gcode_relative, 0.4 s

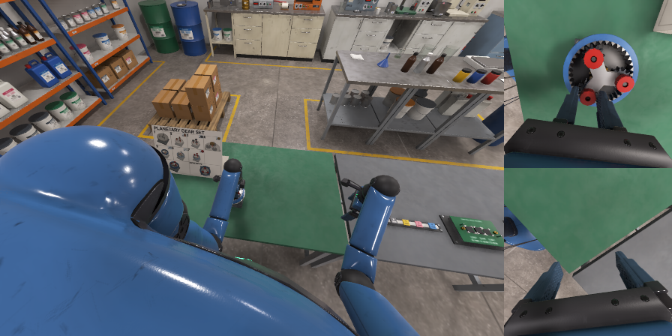R 561 -170 210, 6 6 -100, 100 -2 6, 94. L 407 327 110, 0 0 -100, 94 35 0, 34. Base. Camera 93 39 907, 50 31 -81, 53 -85 0

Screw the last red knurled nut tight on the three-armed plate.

T2 G91 G1 X0.1 Y0.1 Z0.5 A0.0 B0.0 C48.1 S34.0
